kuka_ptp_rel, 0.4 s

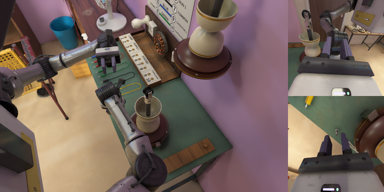R joints 63 -12 -91 84 55 -83 43, 379 228 86, 13 16 -98, 80 -60 0, 28. L joints 16 49 -7 103 148 -90 109, 400 289 292, -28 -95 10, -96 28 0, 28. Torso joints 326. Base. Camera 308 -250 866, 23 52 -83, 90 -43 -2

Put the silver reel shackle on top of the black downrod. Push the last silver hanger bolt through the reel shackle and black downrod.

R: PTP_REL {A1 -0.80, A2 -0.41, A3 -0.40, A4 -1.44, A5 -0.29, A6 0.52, A7 -0.15}
